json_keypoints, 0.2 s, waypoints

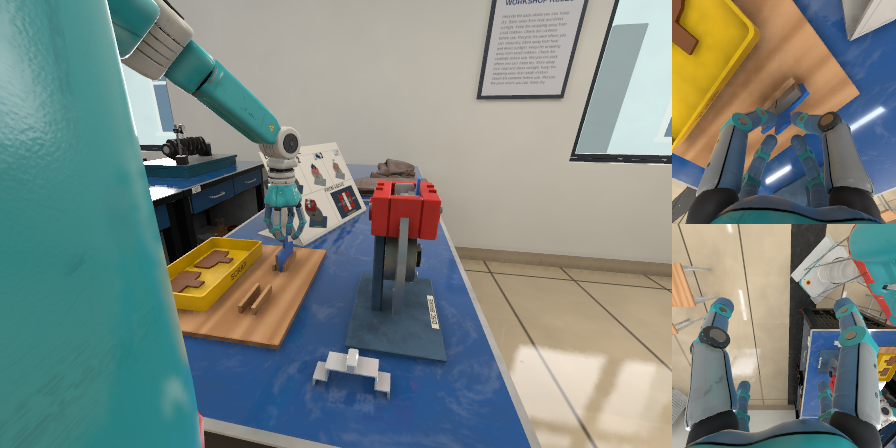R 366 -206 1383, 0 0 -100, 0 100 0, 126, tips 0 -73 123, 72 0 123, 0 72 123, -72 0 123. L 372 674 894, 0 0 -100, 70 71 0, 26, tips 0 19 123, 20 0 124, 0 -20 123, -21 0 123. Base. Head 57 21. Camera 127 78 1158, 51 78 -35, 84 -55 0
{"right": {"points": [366.0, -206.3, 1503.2, 365.8, -279.3, 1383.2, 365.8, -133.2, 1383.2], "thumb": [0.0, -72.6, 123.2], "index": [72.4, 0.0, 123.3], "middle": [0.0, 72.4, 123.3], "ring": [-72.4, 0.0, 123.3]}, "left": {"points": [372.2, 673.6, 1014.3, 388.2, 690.1, 894.3, 355.6, 657.1, 894.4], "thumb": [0.0, 19.4, 123.2], "index": [20.0, 0.0, 123.5], "middle": [0.0, -20.3, 123.3], "ring": [-20.6, 0.0, 123.3]}, "base": [0.0, 0.0, 0.000], "head": [0.990, 0.359]}

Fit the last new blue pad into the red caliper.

{"right": {"points": [366.3, -206.4, 1503.1, 366.2, -279.4, 1383.1, 366.2, -133.3, 1383.1]}, "left": {"points": [371.9, 674.0, 1004.2, 386.1, 688.7, 884.3, 357.5, 659.7, 884.2], "thumb": [0.0, 17.2, 122.3], "index": [10.7, 0.0, 123.6], "middle": [0.0, -17.5, 123.5], "ring": [-11.6, 0.0, 123.4]}, "head": [0.985, 0.357]}
